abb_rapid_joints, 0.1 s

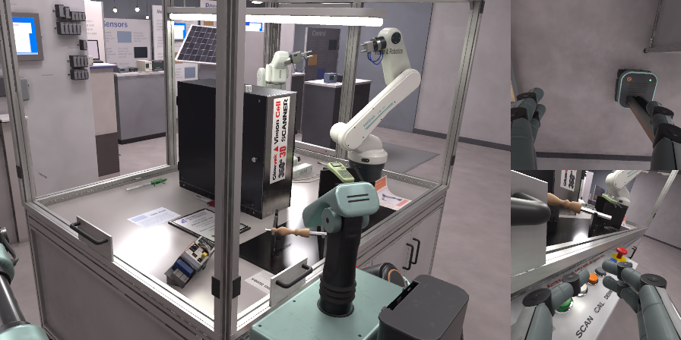R joints -36 43 140 -46 -91 157, 354 -499 70, 51 -84 -19, -78 -54 31, 16, tips 0 -17 146, 12 16 147, -12 16 147. L joints 23 124 97 -54 109 -84, 323 498 381, 0 0 -100, 0 -100 0, 126, tips 0 75 145, 12 -74 147, -12 -74 147. Torso joints 571. Camera -284 634 896, 62 -72 -32, -75 -66 4
T_ROB_R: MoveAbsJ [-35.8,42.7,140.5,-45.5,-91.4,156.6], vmax, fine, tool0;
T_ROB_R: g_MoveTo 15.8;
T_ROB_R: Set_thumb [0.0,-16.8,145.7];
T_ROB_R: Set_index [11.5,16.1,146.8];
T_ROB_R: Set_middle [-11.5,16.0,146.6];
T_ROB_L: MoveAbsJ [22.7,124.0,96.7,-53.9,108.9,-84.1], vmax, fine, tool0;
T_ROB_L: g_MoveTo 126.1;
T_ROB_L: Set_thumb [0.0,75.2,145.4];
T_ROB_L: Set_index [11.5,-74.1,146.5];
T_ROB_L: Set_middle [-11.5,-74.1,146.5];
Set_torso [571.3];

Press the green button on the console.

T_ROB_R: MoveAbsJ [-39.3,43.9,140.0,-54.8,-97.0,154.0], vmax, fine, tool0;
T_ROB_R: g_MoveTo 34.4;
T_ROB_R: Set_thumb [0.0,-24.7,145.7];
T_ROB_R: Set_index [11.5,23.6,146.8];
T_ROB_R: Set_middle [-11.5,23.6,146.5];
T_ROB_L: MoveAbsJ [22.7,124.0,96.8,-53.9,108.9,-84.1], vmax, fine, tool0;
